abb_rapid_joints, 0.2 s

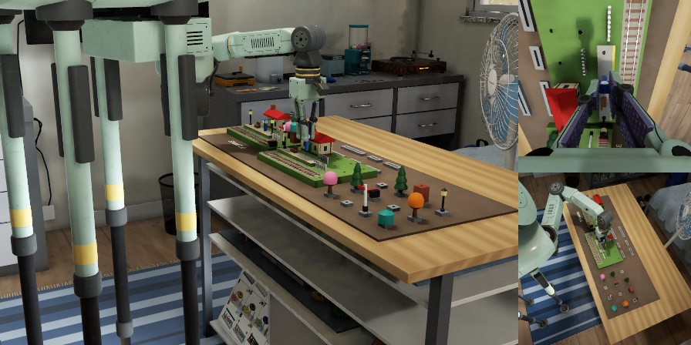R joints -51 98 73 132 73 97 25, 554 -94 104, 0 0 -100, -95 30 0, 13. Torso joints 619. Base. Camera -673 -1133 478, 68 67 -29, 70 -71 0
MoveAbsJ [-51.1,97.7,73.4,131.8,73.1,96.8,24.5], vmax, fine, tool0;
g_MoveTo 13.2;
Set_torso [619.0];
Set_base [0.0,0.0,0.0];

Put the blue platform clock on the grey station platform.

MoveAbsJ [-52.2,96.7,75.3,132.5,75.3,96.2,25.4], vmax, fine, tool0;
g_MoveTo 7.2;
Set_base [0.0,0.1,0.0];
